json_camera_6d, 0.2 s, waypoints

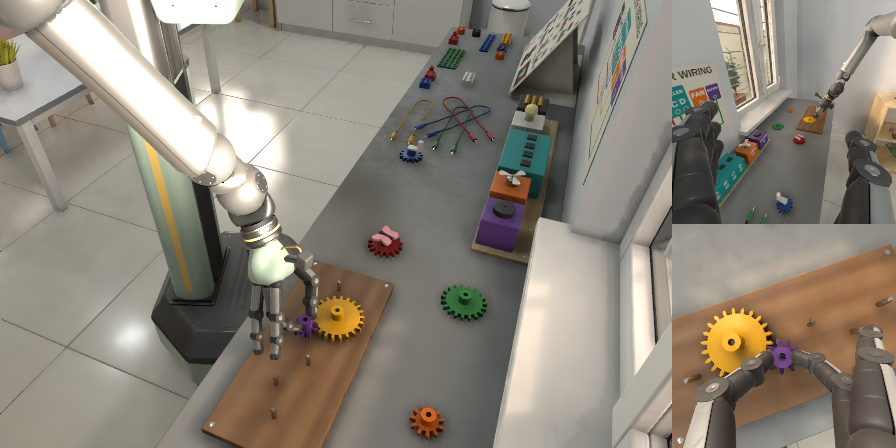R -56 152 833, 36 88 32, -63 48 -61, 16, tips 0 -19 145, 23 84 143, 0 14 146, -23 82 144. L 177 -572 1134, -1 70 -71, -99 8 9, 126, tips 0 76 145, 23 -74 147, 0 -74 147, -23 -74 147. Camera 714, 0 -76 -65
{"right": {"position": [-0.056, 0.152, 0.833], "rotation": [0.688, -0.023, -0.726, -0.628, 0.482, -0.610], "gripper": 0.016, "thumb": [0.000, -0.019, 0.145], "index": [0.023, 0.084, 0.143], "middle": [0.000, 0.014, 0.146], "ring": [-0.023, 0.082, 0.144]}, "left": {"position": [0.177, -0.572, 1.134], "rotation": [-0.119, -0.707, -0.697, -0.993, 0.081, 0.088], "gripper": 0.126, "thumb": [0.000, 0.076, 0.145], "index": [0.023, -0.074, 0.147], "middle": [0.000, -0.074, 0.147], "ring": [-0.023, -0.074, 0.147]}}

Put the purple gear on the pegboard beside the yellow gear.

{"right": {"position": [-0.055, 0.156, 0.837], "rotation": [0.687, -0.017, -0.726, -0.629, 0.488, -0.606], "gripper": 0.002, "thumb": [0.000, -0.007, 0.140], "index": [0.023, 0.088, 0.139], "middle": [0.000, -0.005, 0.138], "ring": [-0.023, 0.082, 0.144]}, "left": {"position": [0.177, -0.572, 1.135], "rotation": [-0.120, -0.708, -0.696, -0.993, 0.081, 0.088], "gripper": 0.126, "thumb": [0.000, 0.076, 0.145], "index": [0.023, -0.074, 0.147], "middle": [0.000, -0.074, 0.147], "ring": [-0.023, -0.074, 0.147]}}
